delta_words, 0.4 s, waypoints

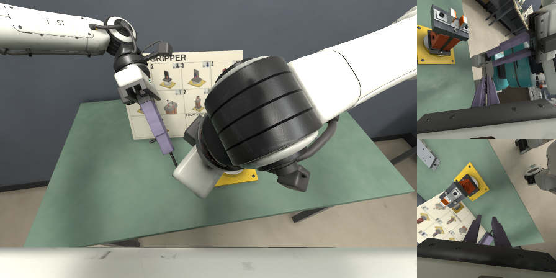R -18 325 178, -21 91 36, -59 18 -79, 31. L -94 331 213, 39 60 -70, 7 -77 -63, 4. Base. Head 0 54. Camera 1360, 0 81 58, 100 0 0

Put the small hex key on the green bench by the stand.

R left 64 near 13 tipnear 1 cw 20 tipleft 11 close 3 L left 24 down 12 near 4 tipnear 11 ccw 8 tipleft 7 close 4 B500500500 E500500
